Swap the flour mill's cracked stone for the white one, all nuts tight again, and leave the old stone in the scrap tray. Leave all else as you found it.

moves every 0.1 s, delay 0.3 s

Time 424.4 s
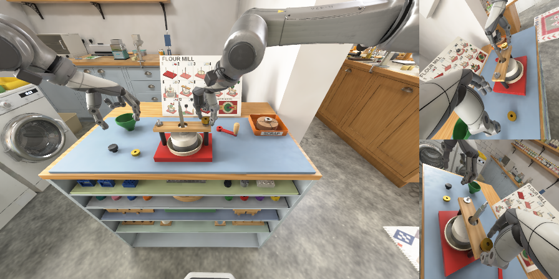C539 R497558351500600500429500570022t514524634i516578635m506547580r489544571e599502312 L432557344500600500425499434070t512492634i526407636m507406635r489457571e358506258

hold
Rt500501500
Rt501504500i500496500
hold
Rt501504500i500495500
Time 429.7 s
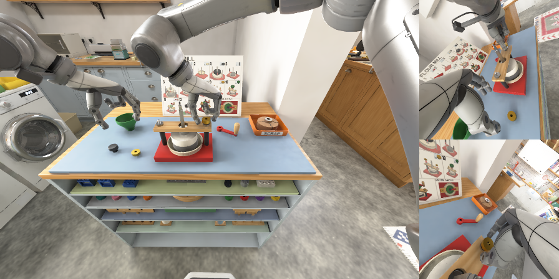C539 R498558350500600501595499530022t514524634i516578636m507546579r489544569e548484310 L432556344500600500425499434070t512492634i526407636m507406635r489457571e358506259

R501499498500465500500
R501498498500458500500
R502498498500456501500
R502499499500456501500
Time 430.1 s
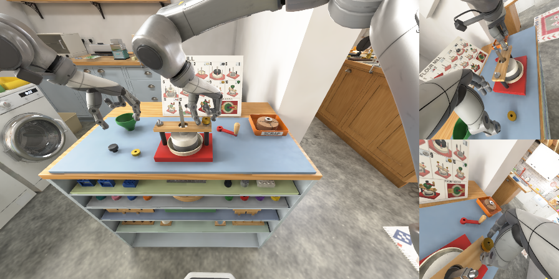C539 R498559351500600501586499551022t514524634i516578636m507547580r489544571e553482308 L432556344500600500425499434070t512492634i526407636m507406635r489457571e359506259

R501499499500456501500e543504499
R501499499500456501500
R501498499500457501500
R502499499500456501500
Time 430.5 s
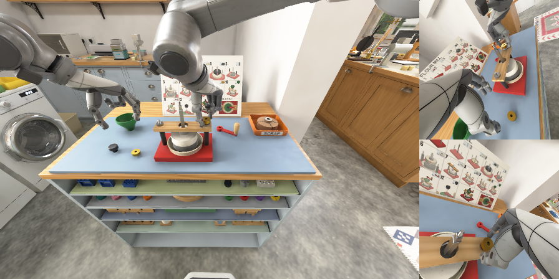C539 R497558351500600500539500592022t514524634i516578636m507547580r489544571e570482307 L432556344500600500425499434070t512492634i526407636m507406635r489457571e358506259

R502499499500456501500
R502500499500456501500e542532507
R502499499500457501500
R502499500500466502500
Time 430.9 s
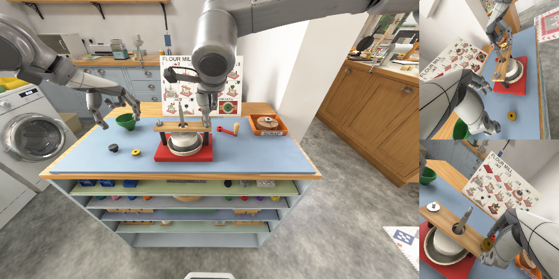C539 R497558351500600500478500598022t514524634i516578636m507547580r489544571e588490309 L432556344500600500425500434070t512492634i526407636m507406635r489457571e358506259

R501499500499477502500
R501500499499488501500
hold
hold
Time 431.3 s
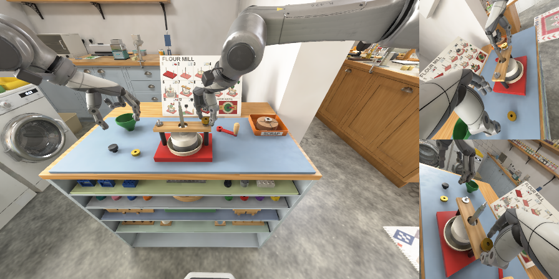C539 R497558351500600500431500573022t514524634i516578636m507547580r489544571e599502312 L432557344500600500425499434070t512492634i526407636m507406635r489457571e358506259

R501499499
Rt500501500i500497500
Rt501504500i500494500
Rt501505500i500493499
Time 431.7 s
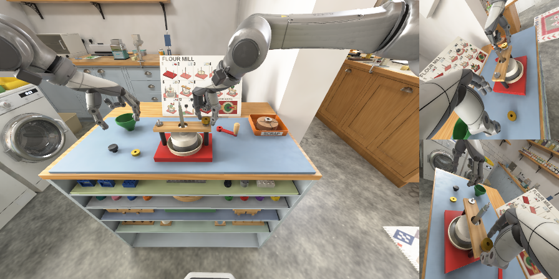C539 R497558351500600500426500568022t514524634i516578636m507547580r489544571e600503312 L432557344500600500425499434070t512492634i526407636m507406635r489457571e358506259

Ri500493499
Rt500504500i500494500
Rt500501500i500499500
Rt500505499i501495499m500500499r500500499
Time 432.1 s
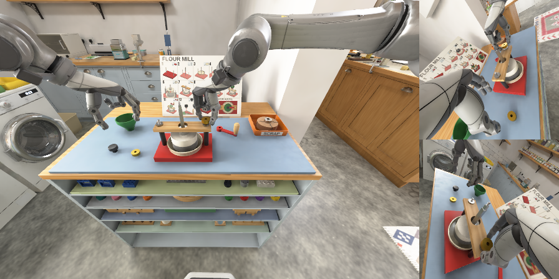C539 R497558351499600500427500568015t515528634i516572635m507547580r489544571e600503312 L432557344500600500425499434070t512492634i526407636m507406635r489457571e358506259

Rt501509498i502491497m500500496r500500497
Rt501511497i502489497
Rt501512498i502488497m500500497r500500497
Rt501511497i501488497m500500497r500500497
Rt501511498m500500497r500500497
Rt501511497m500500497r500500497
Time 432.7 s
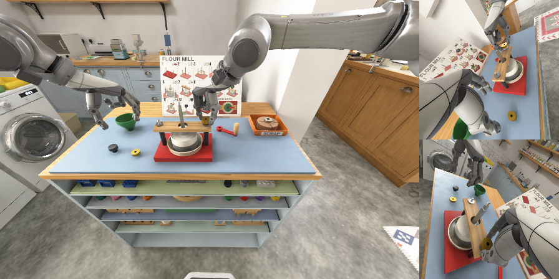C539 R497558351499600500427500568013t515529634i517571635m507547576r489544569e600503312 L432557344500600500425499434070t512492634i526407636m507406635r489457571e358506259

Rt501511498m500500497r500501497
R501499499500504500500t501511497m500500497r500501497
R501499499500511500500t501511497m500500497r500501497
R500500498500523500500t501511497m500500497
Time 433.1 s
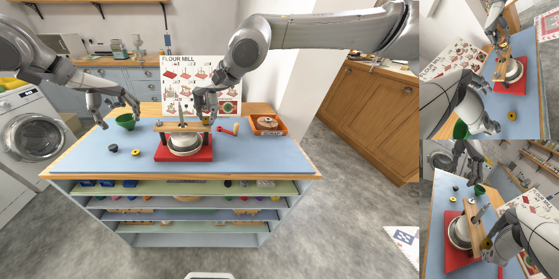C539 R497558351499600500427500568013t515529634i516571635m507547573r489544565e600503312 L432557344500600500425499434070t512492634i526407636m507406635r489457571e358506259

R500499498500535500500t501511497m500501498r500501498e473466490
R500499498500542500500t501511498m500501498
R500499498501544500500t501511498r500502499
R500499499501545499500t501511498
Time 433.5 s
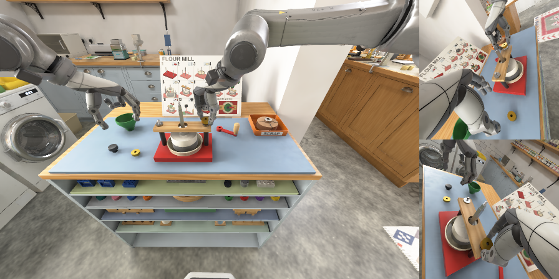C539 R497558351499600499444500583013t515529634i516570635m507547569r489545561e594495309 L432557344499600500425499434070t512492634i526407636m507406635r489457571e358506258

R501499499501545499500t501510498
R501500499500545499500t501510497e449483498
R501500499500544499500t501511497
R501500499500544499500t501511497
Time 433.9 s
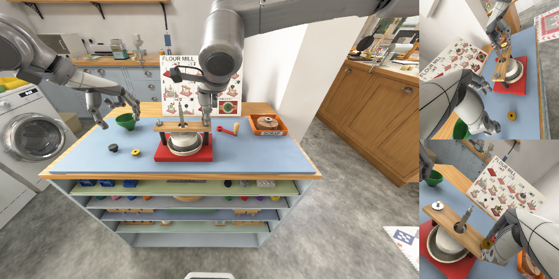C539 R497558351498600500503500600013t515530634i516570635m507548567r489547560e577484307 L432556344500600500425499434070t512492634i526407636m507406635r489457571e358506259

R501500498500544499500t501511497
R501500498500544499500t501511497
R500500498500544499500t500511497e461508506
R500500498500535499500t500510498
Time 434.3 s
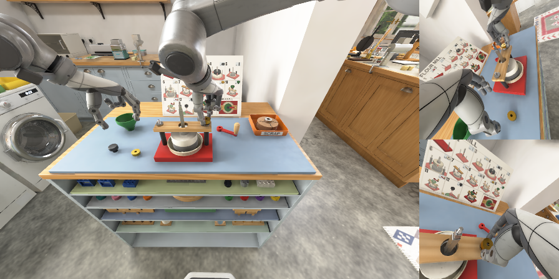C539 R498558351498600501561500579013t515530634i516570635m507548567r489547560e560481308 L432556344499600500425499434070t512492634i526407636m507406635r489457571e358506259

R501500498500523499500t500510498
R501500498499512500500t500510498
Rt500510498
Rt500510497
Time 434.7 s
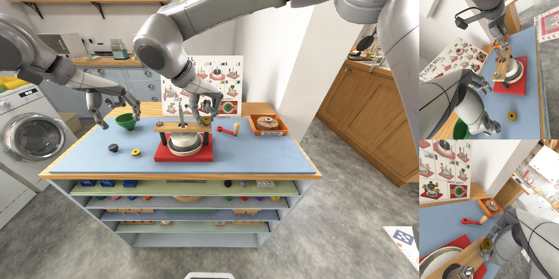C539 R498558350500600502593499536013t515530634i516570635m507548567r489547560e549483309 L432557344499600500425499434070t512492634i526407636m507406635r489457571e359506259

Rt500510497
Rt500509498i501490498
Rt500504499i501496499
Rt500499500i500500499
Ri500501500
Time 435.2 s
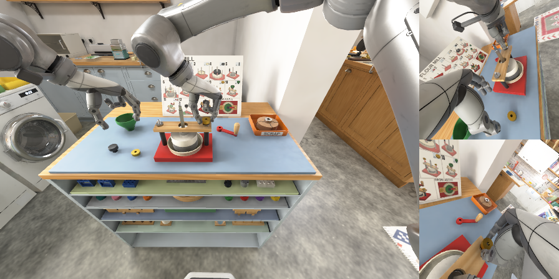C539 R498558350500600501596500529014t515530634i517571635m507548567r489547560e548484310 L432557344500600500425499434070t512492634i526407636m507406635r489457571e358506259

Rt500499500
R501499499t500499500i500501500
Rt499497500i500501500
Rt499495500i500505499m500499503r500499502
Ri500505500m500499506r500497506
Ri500503500m500500507r500497507
Rm500500507r500498507
R501499499501495500500m499500506r500499505
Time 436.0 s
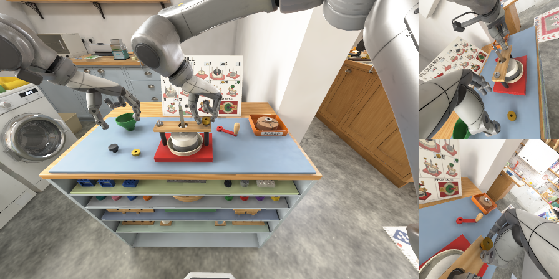C539 R498558350500600501595500530020t514526634i516575635m507548569r489546561e548484310 L432557344500600500425499434070t512492634i526407636m507406635r489457571e358506259

R501499499501489500500m499499505
R501499499500477500500m500500502r500500502
R501499499500465500500m500500502
R502499498500458500500e531493494
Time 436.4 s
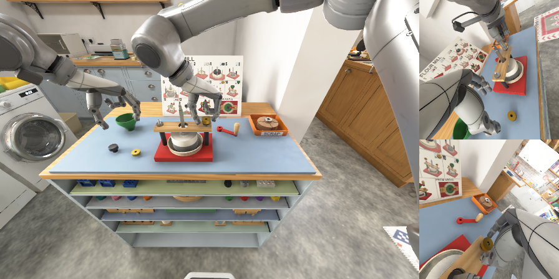C539 R498558350500600501594500534022t514524634i516577635m507547578r489543570e549483309 L432557344500600500425499434070t512492634i526407636m507406635r489457571e359506259

R502499498500456501500
R501498499500456501500
R501498499500456501500
R501499499500456500500e544510501
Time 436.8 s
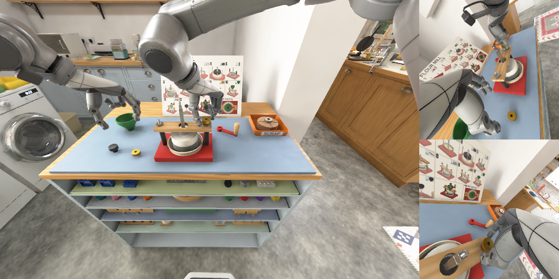C539 R498558351500600501566499575022t514524634i516577635m507547580r489543571e561481307 L432556344500600500425499434070t512492634i526407636m507406635r489457571e358506259

R501499499500457501500
R501499499500457501500
R502499499500456501500
R503500500500456501500e543532507
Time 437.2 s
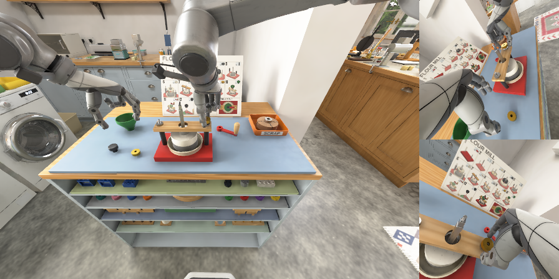C539 R497558351500600500509500600022t514524634i516577635m507547580r489543571e579484307 L432556344500600500425499434070t512492634i526407636m507406635r489457571e358506259

R502500500499457502500
R501499500499466502500
R501499499500477502500
R501499499500488501500
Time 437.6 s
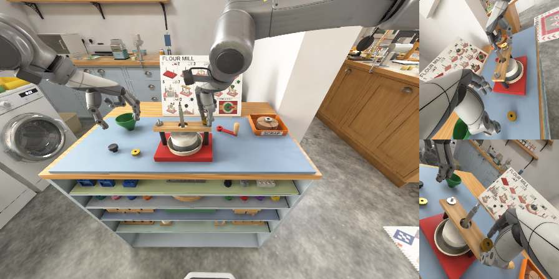C539 R497558351500600500449500586022t514524634i516577635m507547580r489543571e595496310 L432556344500600500425499434070t512492634i526407636m507406635r489457571e358506259

hold
hold
hold
R501500499
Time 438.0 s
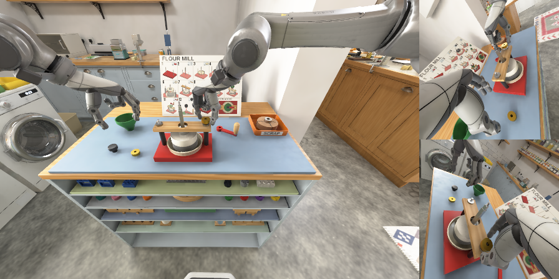C539 R497558351500600500426499568022t514524634i516577635m507547580r489543571e600503312 L432556344500600500425499434070t512492634i526407636m507406635r489457571e358506258

Rt501503500i500496500
Rt501504500
Ri500495500
Rt501503500i500495500
Ri500495500
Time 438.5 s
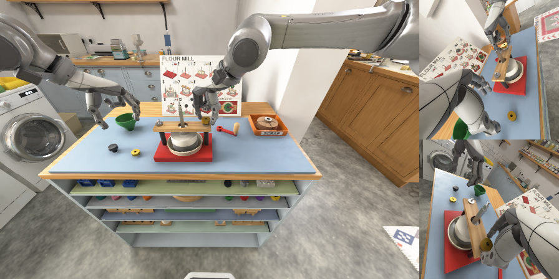C539 R497558351499600500426500568018t515526634i517575635m507547580r489543571e600503312 L432556344500600500425499434070t512492634i526407636m507406635r489457571e358506259

Rt501503501i500495500
Ri499500500
Rt500501500i500497499
Rt500505498i501493498m500500498r500500499
Rt501509497i502488497m500500496r500500497
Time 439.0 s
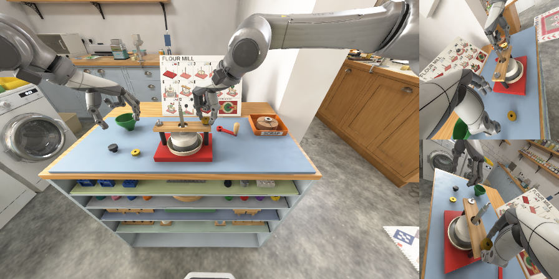C539 R497558351499600500426500568013t515529635i516570636m507547580r489543571e600503312 L432556344500600500425499434070t512492634i526407636m507406635r489457571e358506259

Rt501510497
Rt500511498i501488497m500500497r500500497
Rt500511498m500500497r500500497
Rt500511498m500500497r500500497
Rt501510497m500500497r500500497
Rt501510497m500500497r500501497
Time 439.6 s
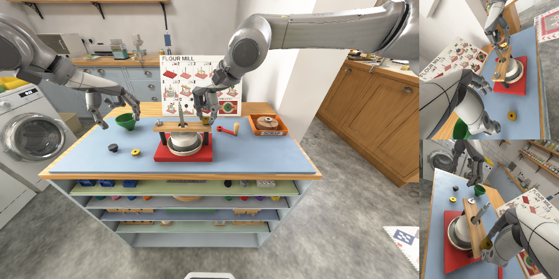C539 R497558351499600500426500568012t515530634i516569635m507547576r489543567e600503312 L432556344500600500425499434070t512492634i526407636m507406635r489457571e358506259

Rt500510497m500500497r500501497
R501499499500505500500t500510498m500500497r500501497
R502499499500511500500t500511498m500500497r500501498
R501499498500523500500t500511498m500501497
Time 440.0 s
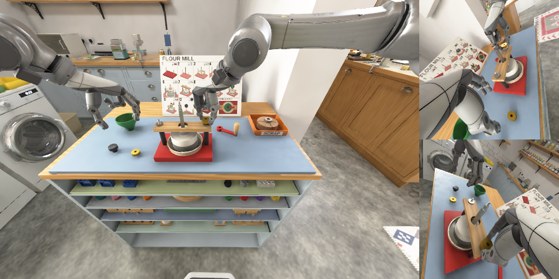C539 R497558351499600500426500568012t515530634i516569635m507547572r489544563e600503312 L432556344500600500425499434070t512492634i526407636m507406635r489457571e358506259

R501499498500535500500t500511497r500502499e473466491
R501499498500542500500t500510497m500501499
R501499498500544499500t500510497
R501499499501545499500t500510498
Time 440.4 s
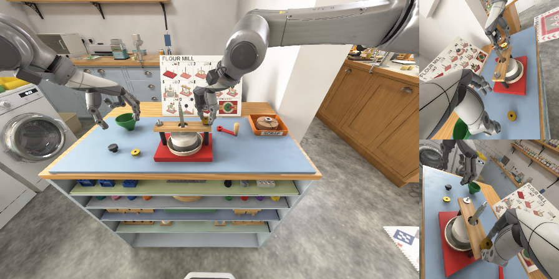C539 R497558351499600499444500583012t515530634i516569635m507548568r489545561e594494309 L432556344500600500425499434070t512492634i526407636m507406635r489457571e358506259

R500499499501545499500t500510498e449477496
R500500498500544499500t500510498
R500500498500544499500t500511497
R500500498500544499500t500511497
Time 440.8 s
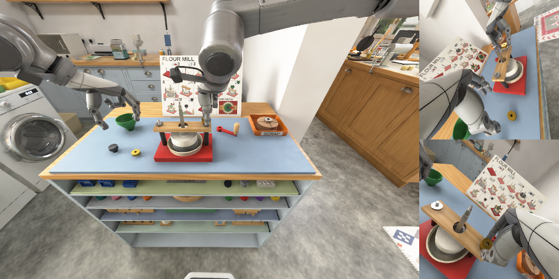C539 R497558351498600500503500600013t515530634i516569635m507548568r489547560e577483307 L432557344499600500425499434070t512492634i526407636m507406635r489457571e358506259

R500500498500544499500t500511497e454500503
R500500499500544499500t500511497
R500500499500543499500t500511497
R499500499500535499500t500511497
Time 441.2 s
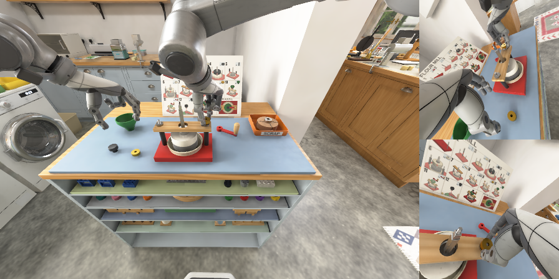C539 R498558351499600501561500579013t515530634i516569635m507548568r489547560e559481307 L432556344499600500425499434070t512492634i526407636m507406635r489457571e358506259

R499500499500524500500t500511498
R500500499500512500500t499510498
Rt499510498
Rt499510497
